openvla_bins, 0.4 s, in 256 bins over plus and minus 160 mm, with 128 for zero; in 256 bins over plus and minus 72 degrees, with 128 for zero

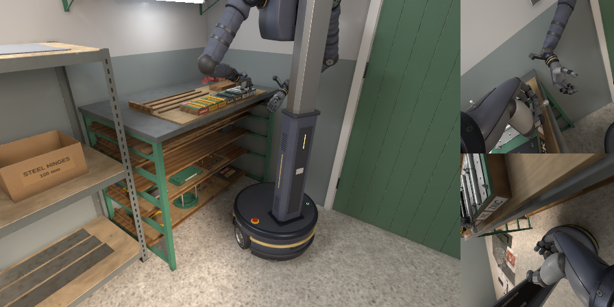R 263 -306 1640, -29 53 -80, -56 58 59, 45, tips 15 17 124, 21 77 125, 4 77 125, -12 78 122, -27 80 109. L 115 -376 1600, 29 74 61, -60 64 -48, 0, tips 19 -36 106, 19 -50 108, 7 -45 63, -10 -43 56, -22 -42 51. Base. Camera 1314, 1 -89 -46

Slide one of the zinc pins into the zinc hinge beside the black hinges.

128 128 128 128 128 128 120 128 128 128 128 128 128 128 128 128 128 128 128 128 128 128 127 125 126 128 128 128 0 129 137 132 126 120 132 128 128 128 128 128 128 128 128 128 128 128 128
